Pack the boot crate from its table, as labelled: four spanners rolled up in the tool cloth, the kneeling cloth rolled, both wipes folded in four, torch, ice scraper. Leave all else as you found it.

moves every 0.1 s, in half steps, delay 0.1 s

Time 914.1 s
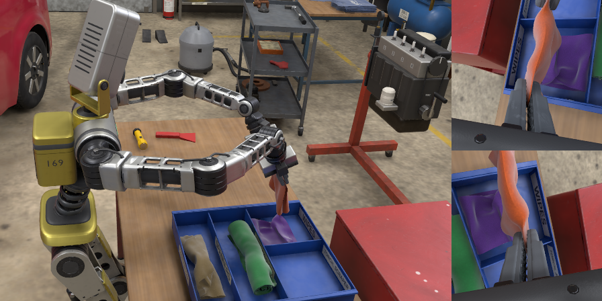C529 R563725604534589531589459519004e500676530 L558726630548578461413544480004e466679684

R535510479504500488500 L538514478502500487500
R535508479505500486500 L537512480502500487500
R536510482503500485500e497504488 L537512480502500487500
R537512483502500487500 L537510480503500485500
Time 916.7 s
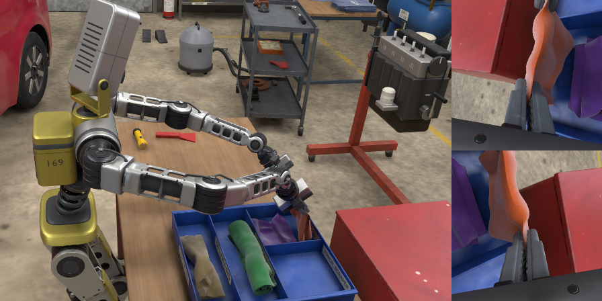C529 R581747597554577535577439517004e500690530 L577748623566566464426565483004e472698661

R500522497495502504500 L497518498498500503500
R490522497496502505500 L488522496499500504500
R479524495496502505500 L479524495501500506500
R475526494498500506500 L474526495501498506500
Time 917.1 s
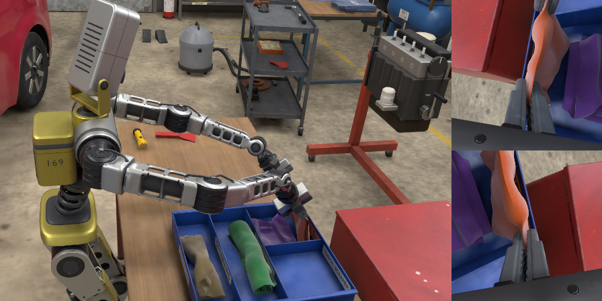C529 R580752597551580532580442517004e501692532 L575752622563568463424562483004e471700659

R473526493498500509500e500502493 L472526494500498507500
R476526492498500509500e497500490 L475524494501498508500
R476522495498500506500e497500490 L476522495501500508500
R476522495498500506500 L476520495500500510500
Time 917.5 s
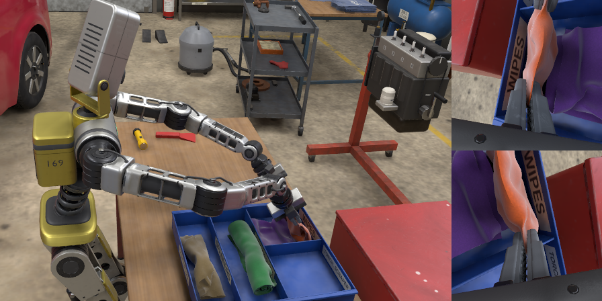C529 R575758596547583530583446518004e500693530 L570757621560571465421558482004e471701665

R476522495498500509500 L478522496500498510500e498494506
R478522493498500509500 L479522495501498508500
R478522493498500509500 L479520495500498507500
R478522496497500508500 L478520496501498508500
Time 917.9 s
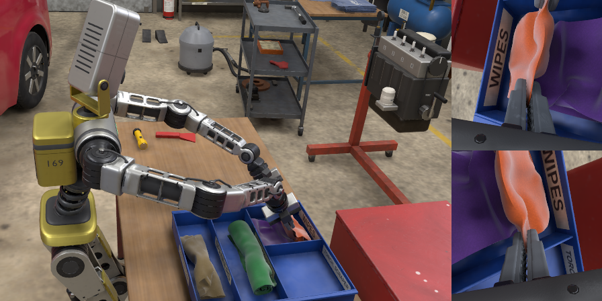C529 R570762595543586529585451518004e500694528 L565762620556575465417553482004e471700667

R480520497498500506500 L478518496501498508500
R481518496500500507500 L480518497503498510500
R479518495498500509500 L480520497503498510500
R479518495498500509500 L479520495501498508500
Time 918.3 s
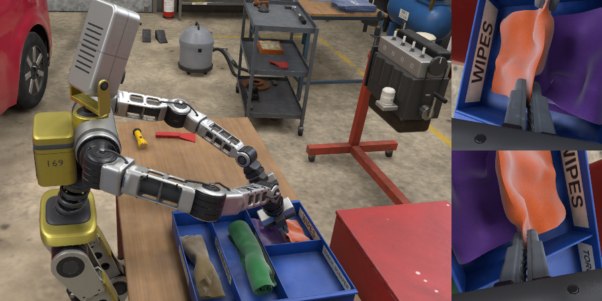C529 R566767594538588528588456519004e499695527 L560766620552579467414548481004e470700668

R479520495497500508500 L479520495501498508500
R482520494498500506500 L481520496503498510500
R484518495498500506500 L482518494503498510500
R484516495500500507500 L482516494502498507500
